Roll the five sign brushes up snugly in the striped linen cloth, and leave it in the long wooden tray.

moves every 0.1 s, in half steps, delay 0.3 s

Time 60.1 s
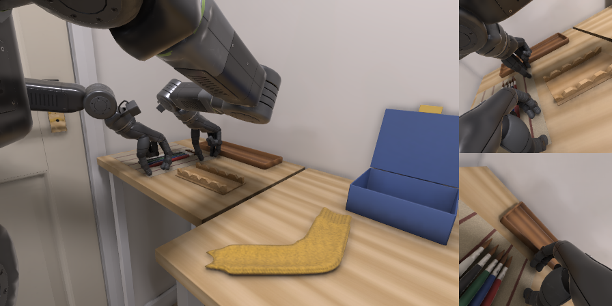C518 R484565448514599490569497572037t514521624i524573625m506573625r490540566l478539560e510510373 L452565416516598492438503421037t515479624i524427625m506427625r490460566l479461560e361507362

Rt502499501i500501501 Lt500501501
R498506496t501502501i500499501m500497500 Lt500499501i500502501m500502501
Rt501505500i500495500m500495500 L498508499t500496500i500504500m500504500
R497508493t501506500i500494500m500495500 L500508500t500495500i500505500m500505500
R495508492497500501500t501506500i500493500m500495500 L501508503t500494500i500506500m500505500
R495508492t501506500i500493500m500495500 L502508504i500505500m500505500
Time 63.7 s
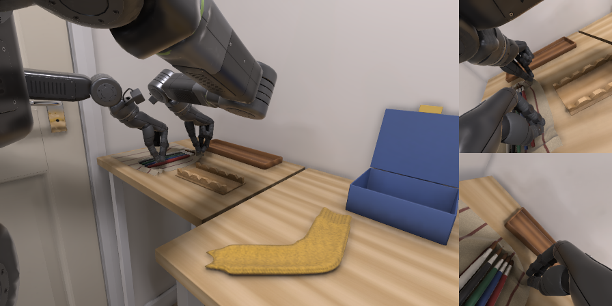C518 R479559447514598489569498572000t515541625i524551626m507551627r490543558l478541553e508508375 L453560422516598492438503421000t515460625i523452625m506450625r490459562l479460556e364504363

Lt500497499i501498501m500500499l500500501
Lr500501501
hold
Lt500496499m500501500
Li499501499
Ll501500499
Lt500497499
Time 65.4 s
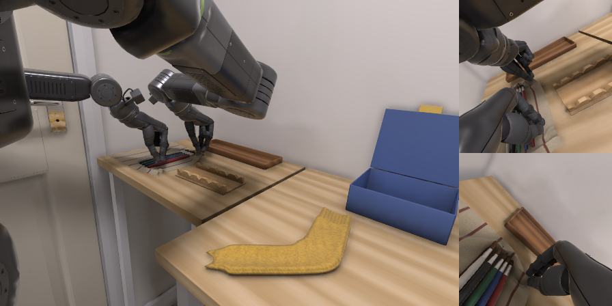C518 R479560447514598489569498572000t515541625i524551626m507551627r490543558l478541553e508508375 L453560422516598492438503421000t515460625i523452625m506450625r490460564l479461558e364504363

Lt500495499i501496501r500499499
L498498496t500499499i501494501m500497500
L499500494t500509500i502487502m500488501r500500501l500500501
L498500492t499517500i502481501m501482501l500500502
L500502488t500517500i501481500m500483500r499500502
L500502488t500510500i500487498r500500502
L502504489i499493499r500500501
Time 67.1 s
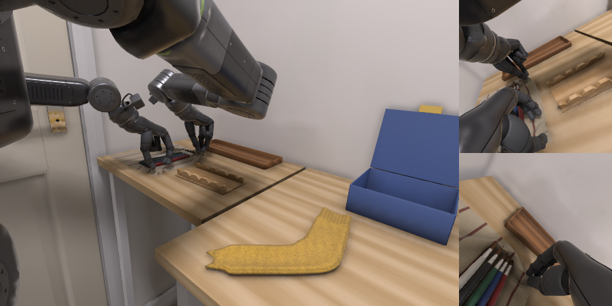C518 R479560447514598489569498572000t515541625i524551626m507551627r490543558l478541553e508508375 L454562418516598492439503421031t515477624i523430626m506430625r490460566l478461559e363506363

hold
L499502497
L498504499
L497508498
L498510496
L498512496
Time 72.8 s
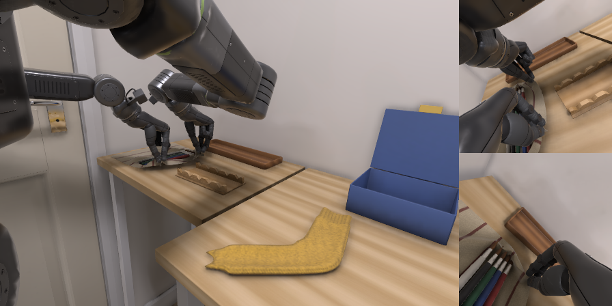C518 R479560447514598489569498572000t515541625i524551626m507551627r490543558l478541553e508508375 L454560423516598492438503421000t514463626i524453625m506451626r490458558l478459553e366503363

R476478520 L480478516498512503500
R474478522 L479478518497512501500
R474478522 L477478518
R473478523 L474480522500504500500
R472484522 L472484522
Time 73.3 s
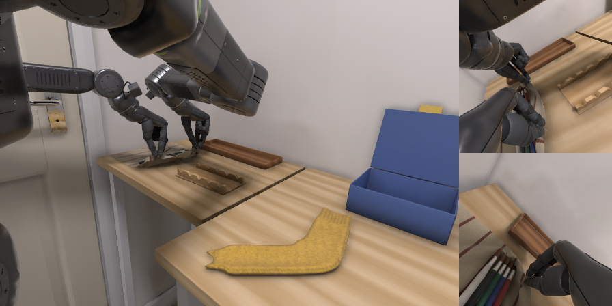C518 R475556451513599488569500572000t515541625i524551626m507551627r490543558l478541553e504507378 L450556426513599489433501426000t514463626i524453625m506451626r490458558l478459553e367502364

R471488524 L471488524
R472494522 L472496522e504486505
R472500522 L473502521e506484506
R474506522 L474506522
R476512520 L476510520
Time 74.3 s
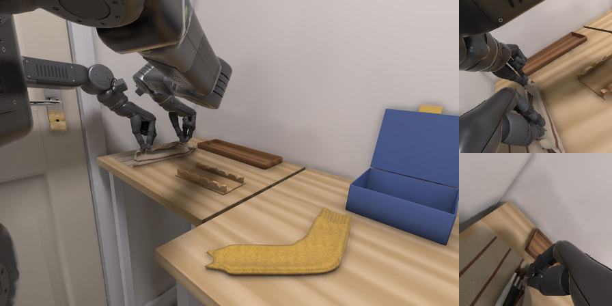C518 R463556462513598488569500572000t515541625i524551626m507551627r490543558l478541553e487505385 L439556438513598488430500428000t514463626i524453625m506451626r490458558l478459553e368498365

R492510505 L491510504
hold
hold
hold
hold
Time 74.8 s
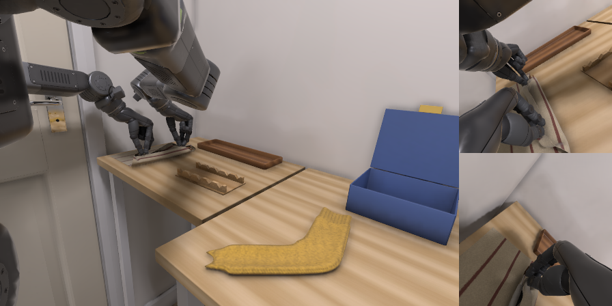C518 R460560465513598488569500572000t515541625i524551626m507551627r490543558l478541553e481506386 L436560440513598488430500428000t514463626i524453625m506451626r490458558l478459553e372500364

hold
hold
L496496495
R499496494
L498496496
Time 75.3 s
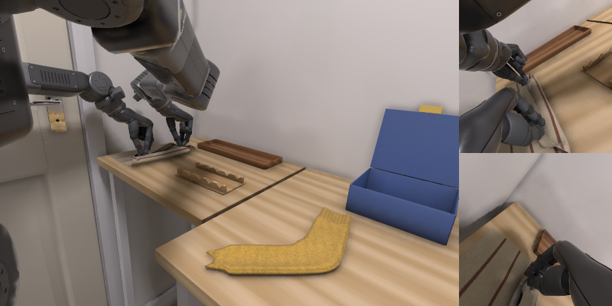C518 R460560465513599489569499572000t515541625i524551626m507551627r490543558l478541553e481506386 L436560440513598488430500428000t514463626i524453625m506451626r490458558l478459553e373500364

hold
hold
hold
hold
hold
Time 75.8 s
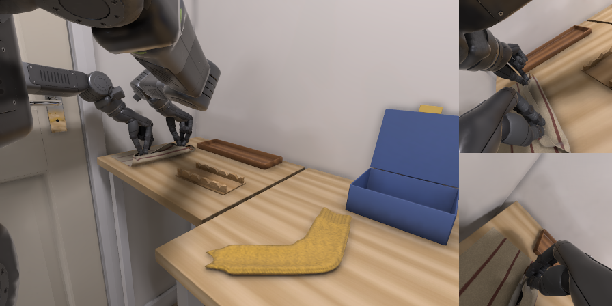C518 R460560465513599489569499572000t515541625i524551626m507551627r490543558l478541553e481506386 L436560440513599488431500428000t514463626i524453625m506451626r490458558l478459553e372500364

R498498499t501509497i499496499m499495497r500499501 Lt501490497i499503499m500502498r500500501
R500498500t500499499i500505501m500504499r500499502l501499502 L496498495t501498499i501493502m501493500r500501502l501501502
R501496503t500486500i501514501m500516500r500497504l500499503 L494498494t501510499i502483502m501481500r500502504l500501503
R501496503t500480499i500521499m500517499r500499507l501498506 L491498492t500517499i500477501m500477501r500503504l500502505
R501496503t500481499i500517499m500517499l500499504 L491498492i500481500m500482500r500502504l500501504
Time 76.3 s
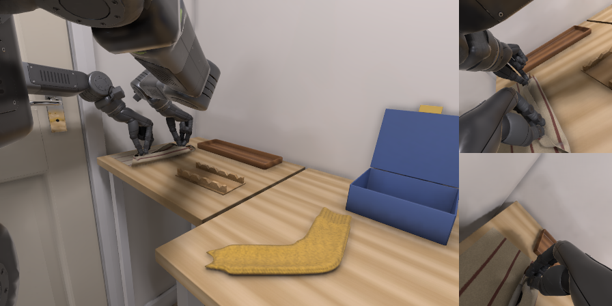C518 R460560465513599489569499572000t515541625i524551626m506551626r490542558l478541553e481506386 L436560440513599488431500428000t514463626i524452625m506451625r490458558l478459553e372500364

R502498504t500490499i499510499m500510499l500499504 L490498494i499484498r500501503l501501504
R501494506r500500502 L493494493i499492498
R501490506501500503500 L493490493501500503500r500499502
R500480504504500505500 L489480495504500505500i500501500
R501474506506500506500 L488474497506500506500
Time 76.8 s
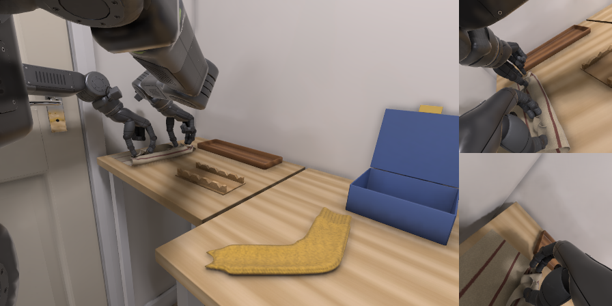C518 R461560466513599489569499572037t515521624i524572625m506572625r490541565l478539559e480506386 L434560440513599488431500428037t515479624i524427626m507427625r490461564l479461559e369501364

R497470508509500508500 L485468498509500508500
R494470513510496511500e516488501 L481472500511502509500
R486478519513492513500e513490501 L474478507516502512500
R477486526515488514500 L466488516518500516500
R468496532515484517500 L459496524522500518500
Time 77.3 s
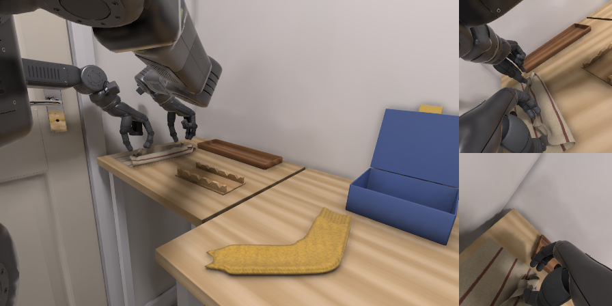C518 R461556469508599493569500572038t515520624i524573625m506574625r490540566l478539560e482504386 L432556439508599493431500428038t515480624i524426625m507426625r490460566l479461560e364499365

R466500535515480517500 L455500531522500518500
R466504535516480515500 L456504529522500518500e489488503
R468504532516480515500 L458504526522500518500
R475502525513486513500 L467502519518500513500
R482500514511490509500 L475500513511500509500
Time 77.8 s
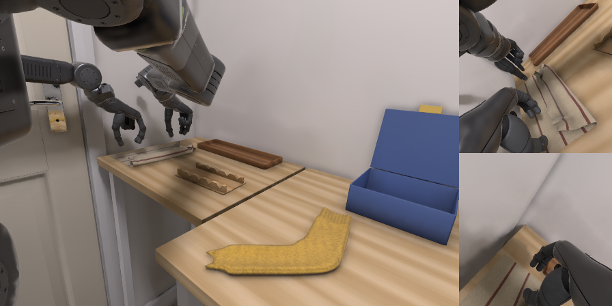C518 R454554477495600504560499580038t515520624i524573625m506574625r490540566l478539560e483503386 L423554446494599509430502429038t515480624i524426625m507426625r490460566l479461560e358495366

R490498505 L488500504507500504500
R496498500
hold
R499496497500500500500
hold
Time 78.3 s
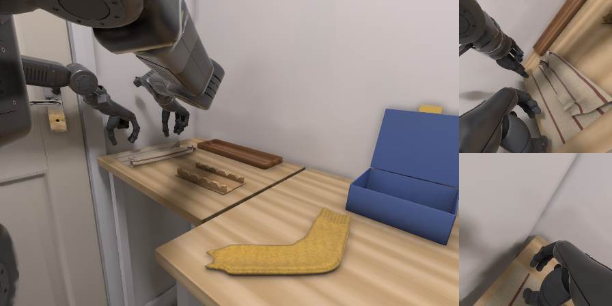C518 R449555482487598512552497585038t515520624i524573625m506574625r490540566l478539560e483505386 L416555450485597520430504429038t515480624i524427625m507426625r490460566l479461560e356494366

hold
R494506501 L494506501498500499500
R489516507500498500500 L488516504498498499500
R481528512 L481528512497496498500
R478534517500498500500 L479534515497496498500
R478534512500498500500 L482534514497498498500
R486528508 L486528508498498499500
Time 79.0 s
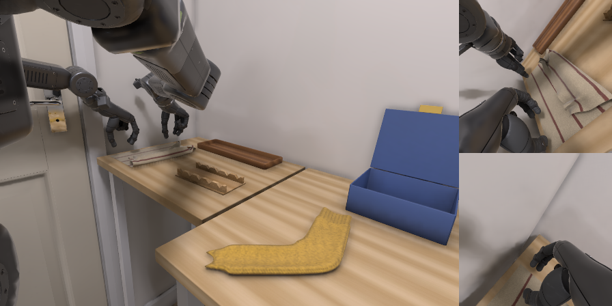C518 R448557483486598511552497586038t515520624i524573625m506574625r490540566l478539560e481505386 L415558451485597519430503428038t515480624i524427625m507426625r490460566l479461560e356495366

R494520501 L492520502
R497514498500500500500 L497514498
R499510494 L499510497500500500500
R498506496 L499508494
L498510496t501499500i500499501
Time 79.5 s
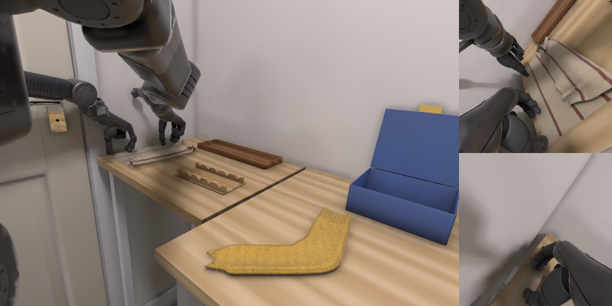C518 R445565486486598511551498586038t515520624i524573625m506574625r490540566l478539560e470506387 L412565454486598516432502427038t515480624i524427625m507426625r490460566l479461560e361500365

R499506497m500499501
Li501499501
Rt500499501 Lt502499500
hold
R498508496t500505500i500495500m500495500 L498510496t501495500i501504500m500505500
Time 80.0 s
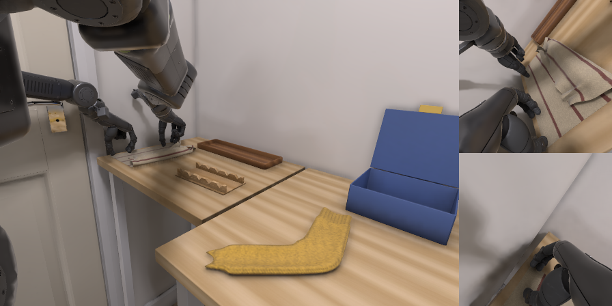C518 R445566486486598511551497586038t515521624i524573625m506574625r490540566l478539560e468505387 L412565454487598516432503427038t514480624i523428625m507426625r490460566l479461560e363500365

R497508493t500506500 L499510497
R496510491i500495500m500495500 L501510498i500505500m500505500
R498510492t501505500i500495500m500495500 L503510499t500495500i500505500m500505500
R498510492t501506500i500495500m500495500 L503510499i500505500m500505500
R498510492i500495500 L501510498t500495500i500505500m500505500
R498510492t501506500i500495500m500496500 L501510498t501495500i500505500m500505500
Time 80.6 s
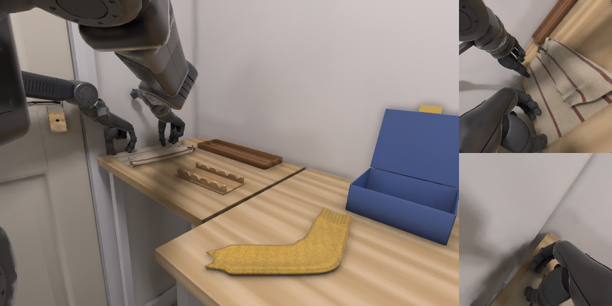C518 R444565485486598511550498586029t514525625i524568625m507568625r490540566l478539560e469506387 L412565455487598517432503427031t515477624i524431625m507432625r490460566l479461560e364500365

R498510492t501506500i500495500m500496501 L501510498t501495500m500505500
R498510492t501506500i500495500m500496501 L500510500t500495500i501505500m500505500
R498510492t501506500i500495500m500496501 L500510500t500495500i501505500m500505500
R496510491t500507499i500495500m500495500 L501510498t500495500i501505500m500505500
R496510488t500507499i500494500m500495500 L501510498t500495500i500505500m500505500
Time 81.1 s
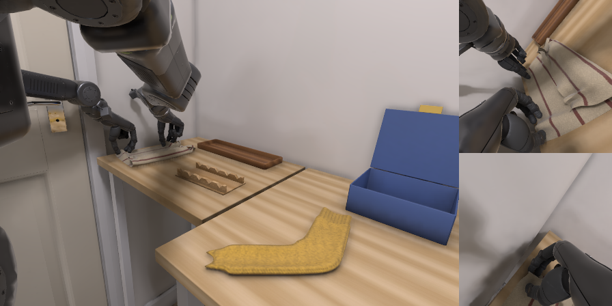C518 R443565484486598511550498586016t514530625i524560625m507561625r490540566l478539560e471507386 L414565456487598517432503427017t515470625i523436625m507440625r490460566l479461560e368500364

Rt500507499i500494500m500495500 L501510498t500495500i500505500m500506500
R497510489i500494500m500496501 L501510498t500495500i500505500m500506500
R496510491t500505500i500494499m500496501 L501510498499500502500t500495500i500505500m500506500
R496510488t500505500m500496501 L499510497t500494499i500505500m500505499
Rt500506500m500496501 L499512494t500493499i500504500e539498491
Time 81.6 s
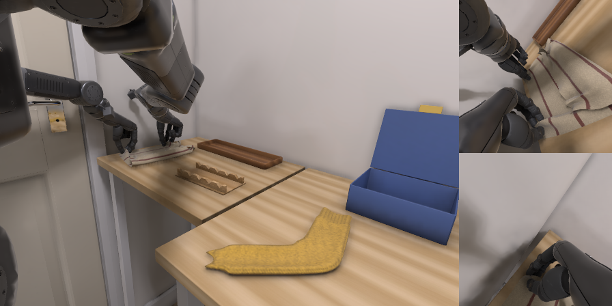C518 R443566483486598511551497586001t515537625i524552626m507555624r490540566l478539560e472508386 L415565457487598517432503427002t515463625i523444625m507448626r490460566l479461560e373500364

Rt500505499m500495500 Lt500491499i500505500
R498508492i499498500m499498500 L497506493t500496499i500505499e506502499
R498500492t501511496i498495498m499496498r500500499l501500499 L499500494t501490497i500503499m499507497e473506505
R502490489t502516494i497493497m499494496r500500497l501500497 L500490493t502484495i498506498m498509496r500500498l500500498e453502511
R507478488t502520493i497492497m499492496 L503480488t502479493i498507497m498511495r500500497
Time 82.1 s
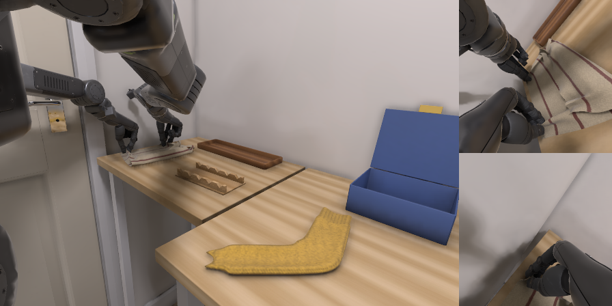C518 R442565482486598512551497586000t515538626i525550626m507551626r490540566l478539560e473508386 L415565458487598517432503427000t515462626i524450626m507449627r490460566l479461560e380498363

R511468486r500500497l501500497 L508470484l501500497
R512466484t502516495i498495498m499495498r500500497l501501497e533490500 L513466480t502485495i499505498m499508496r500500497
R510474485t501512497i498496499m500496499e526490500 L511474483t501489497i499503499m498507497r500500497l501499497
Rr500500497l500500498 L505486489
Rr500500497l500500498 Lt501489496r500499497l500500498
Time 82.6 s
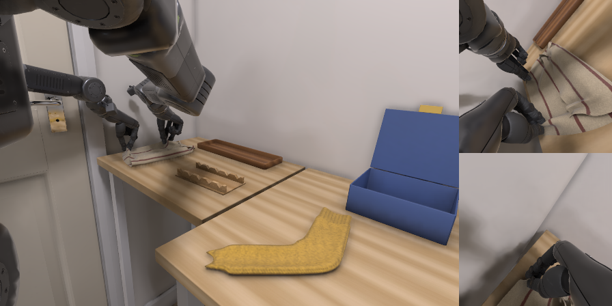C518 R444562480486598511551498586000t514539625i524549625m506551625r490540563l479539557e478509385 L417562457486598516432502427000t515461626i524451625m508450627r490460563l479461557e370498365

R498498499m499496498r499501498l500501498 Lt501488496l500499498
Rl500501499
R499496497r499501499 Lr499499499l500499499
Rr500501499l500501500
Lr499499499
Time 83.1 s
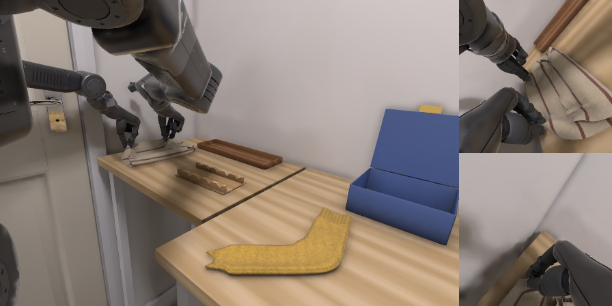C518 R445560479486598511551498586000t514539626i524550626m506551626r490541559l479540553e482507385 L418560455486598516432502427000t514462626i524451625m506451627r490459559l479460554e367496365

L498498496
R502496494500502500500 L502494494r500499500
R506490490499506502500 L507488488
R516480482501512503500 L516476479499500502500
R526470474500520504500 L526464469
R534466465501524506500 L536456461498500503500
R535464463501524506500t502512496 L540456459t501487496i498503499m500507496
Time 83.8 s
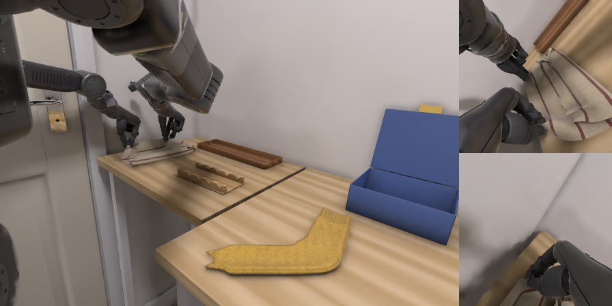C518 R445559479486598511552498585000t514539626i524550626m506551626r490542558l478541553e483507385 L418559455486598516432502427000t514462626i524451625m506451627r490458558l479459553e367496366

R536470461501518506500t502513495i498494497m500495497r500501499l500500499 L541462457498500503500t501488496m500506496l500500499
R534474465501512506500t502515495i498493497m500494497 L538466458501500503500t501487496i498504498m499507496r500499499e501490503
R534478465504506505500t502516494i498492497r500501498 L540474459502500504500t501485495i499505498m498508496l500499499e506498499
R533482466504502505500t502518494m499493496l500500499 L540480459504500505500t501488497i499504499m499507497e510496499
R533488466506500506500t501513496i498494498m499495498 L539488461506500506500e514496500
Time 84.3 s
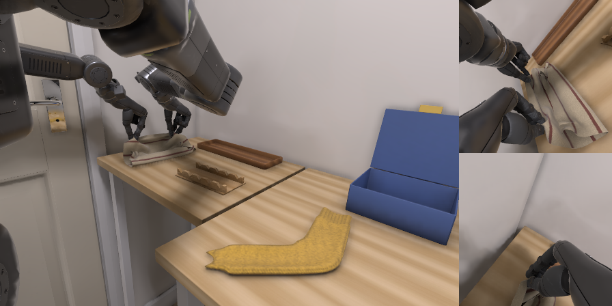C518 R453552472484598514566500575000t514539626i524550626m506551626r490542558l478541553e493508382 L427550447484598515432500427000t515461626i524450626m507450627r490458558l478459553e363490367

R532496468505500508500t501511497i498495498m499496498 L537496460507500507500e517508499
R530504467505500508500r500500501l501500501 L536504461507500507500e521516497
R529506469506500506500 L536510461506500506500l501501501
R528510470507500507500 L533514466506500506500
R527516472507500507500 L531522465506500509500e529528492
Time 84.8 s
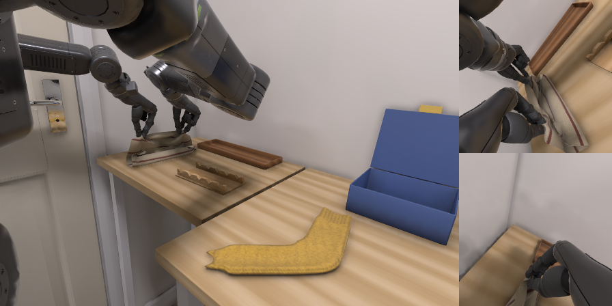C518 R461549464479596519568500573000t514539625i524549625m506551626r490543556l478541551e506509376 L437546438480596519432500427000t515461626i524450625m508450627r490457557l478458552e365489367

R526520474506500506500 L528524470506500509500r500501500e528534489
R522522476506500506500 L525530471507500507500e528538489
R518524478506500506500r500500501 L521530478507500507500e526536485
R514526481505500508500 L518534478506500506500e526536485
R512526484506498506500 L513532482506500506500e524534484
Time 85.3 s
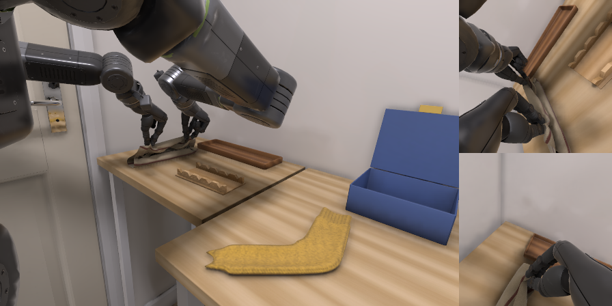C518 R468553458474594524568500573000t514539625i525550625m506552626r490543557l479541552e517511368 L445551430474594523432499427000t515461626i524450626m508450627r490457558l479459553e371495365

R510526488506500506500 L509532486506500506500e520536484
R506522490504500505500 L506528490e521534485
R503518492502500504500 L505522492503500502500
R502508497 L502510494
L500504496
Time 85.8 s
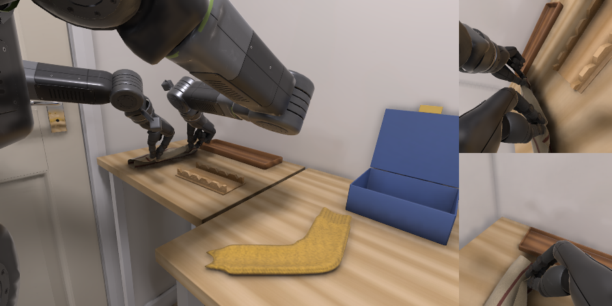C518 R472559454469591528568500574000t514539625i525550625m506552626r490543558l479541552e522513362 L449559426469591528432499427000t515461626i524450626m508450627r490458558l479459553e376503362

hold
hold
R499496497
hold
Ri498495498m500496498 Lt501489496i499503499m498506496
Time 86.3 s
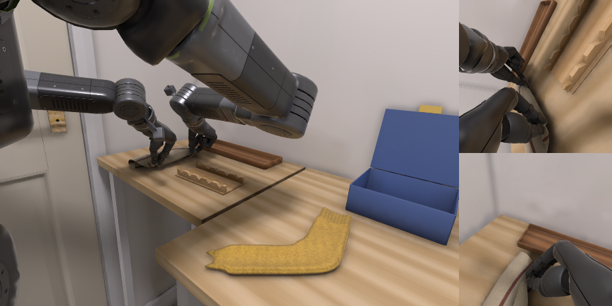C518 R473562453467590529568501574000t514539625i525550625m506552626r490543558l479541552e523514361 L450562425468590530432500427000t515461626i524450626m508450627r490458558l479459553e377506361

Rt501503498i499502500m500502499r500499501l501500501 Lt500496498i501495501m499499498r500500502l500500501
R501498498t501491499i501514501m501513500r500500502l501498503 L496498495t500509499i501486501m500484500l501502503
R503498499t501482499i500519501m500519500r500499504l500498506 Lt500517499i502478500m499479499r500501506l500501505
R504498500t500480500i500518500m500518500l500499505 L495498492t500519499i500482499r500500504
R503496502t500487500i499513499l500500504 L496496491i499487499m499489499r500500503l500500503
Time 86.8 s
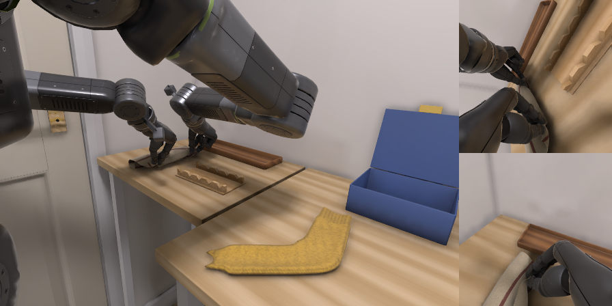C518 R473562453468590529568501573000t514540625i524550626m506552626r490542558l479541553e523514361 L450562425468590530432500427000t515461626i524450626m507450627r490458558l479459553e377506361

R505496503t500495500r500500502l500500502 L495496490r500500502l500500502
R506492502501500498500 L494492491498500499500t500501500
R507486500498500496500i500501500r500500502 L494486491497500498500l500500501
R507474500495500492500 L493474493493500493500r500501501
R507466500490498489500t500498500i500502500m500502500r500499501 L490466494490500489500
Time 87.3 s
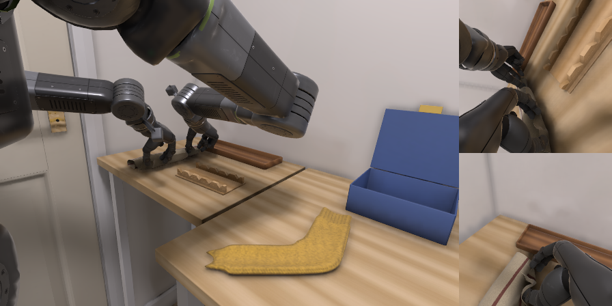C518 R474562454468590529568501573037t515521624i524572625m506573625r490541563l479539559e523513361 L449562424468590530432500427037t515480624i524427626m506427626r490459564l479461558e376507361

R504462498490494486500t500492500i500507500m500508500r500499501 L485458493488496485500r500501501
R498462499488484485500t500487500i500513500m500513500 L480456487487490483500
R489468498489468484500t500487500i500512500m500513500r500500501 L468452480485480479500e454486509
R482476498492452483500i500508500 L459452472484470476500e443474511
R473480495495438482500 L450452466484462473500e435462513
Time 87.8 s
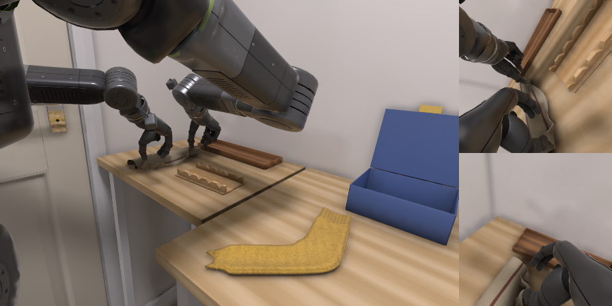C518 R476557454473593524567500574043t515518625i524576625m506576625r490541565l479539559e523511363 L448557422474593524432500426038t515480624i524426626m506427626r490460566l478461559e371505362

R468482494495432482500 L446454461484458473500e435466509
R464486494493428484500 L448456463486454477500e442466506
R462490493495428485500 L453458466488452481500e456472503
R458498488500426486500 L462462471492452486500e479478503
R454502483503426488500 L468464475495452492500
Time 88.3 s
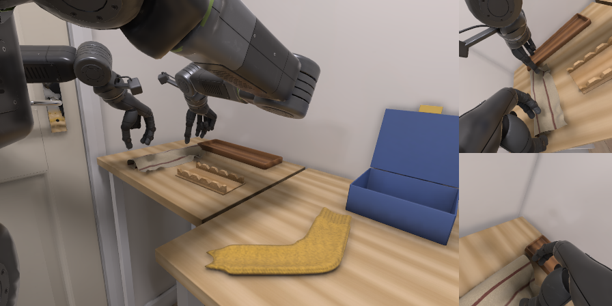C518 R472552453481598508531499595068t515505625i524588625m506588625r490541566l479539559e524505365 L439546415490599507453502412038t515479624i524426626m506427626r490460566l478461559e356500365

R452506479505426489500 L473466478498450496500e508482505
R450508478505426489500 L477468481498450499500e515464510
R452508479506430490500 L480470483499452502500e521454511
R455506481506436490500 L482472484499458502500e524450510
R464506482505448492500 L485478486499466502500e517466506
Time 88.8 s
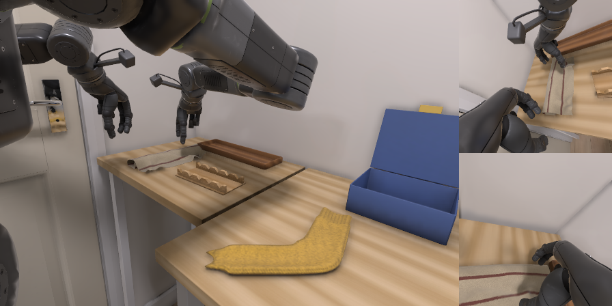C518 R462552450491600498471499596068t515505625i524588625m506588625r490541566l479539559e523503367 L430537409500600500492500400038t515479624i524426626m506427626r490460566l478461559e350495365

R475502487503464495500 L488484490500476500500e514478504
R486500491501482498500 Le511492502
L498494496
hold
hold
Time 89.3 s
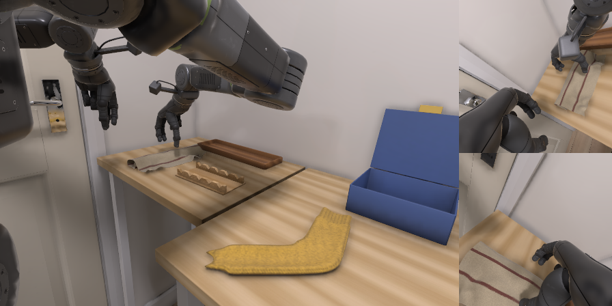C518 R453554446499600500429500571068t515505625i524588625m506588625r490541566l479539559e520503370 L426532406500600500524500403038t515479624i524426626m506427626r490460566l478461559e354486367

hold
hold
hold
L498500499
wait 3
R497504498
